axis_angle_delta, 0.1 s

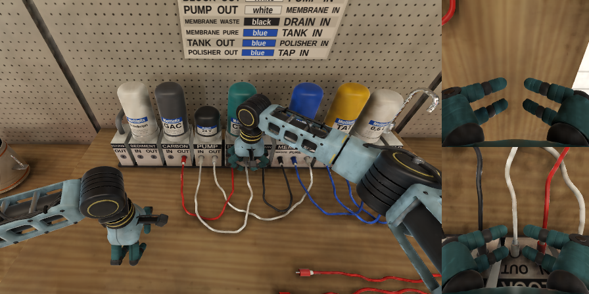R 556 -81 57, 2 0 -100, -1 100 0, 20, tips 19 -18 109, 19 18 109, -19 18 109, -19 -18 109. L 330 203 45, 0 0 -100, -100 1 0, 22, tips 19 19 109, 19 -19 109, -19 -19 109, -19 19 109. Base. Head 0 45. Camera 135 1 570, 71 0 -71, 0 -100 0

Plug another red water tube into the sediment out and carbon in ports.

right position: -1.4 -0.1 3.1; rotation: 0.10 0.12 -0.99 4.6; gripper: 2.2; thumb: 0.0 -0.1 0.0; index: 0.0 0.0 0.0; middle: 0.0 0.1 0.0; ring: 0.0 -0.1 0.0
left position: 0.0 0.0 0.0; gripper: 2.2; thumb: 0.0 0.0 0.0; index: 0.0 0.0 0.0; middle: 0.0 0.0 0.0; ring: 0.0 0.0 0.0
head: 0.1 -0.1
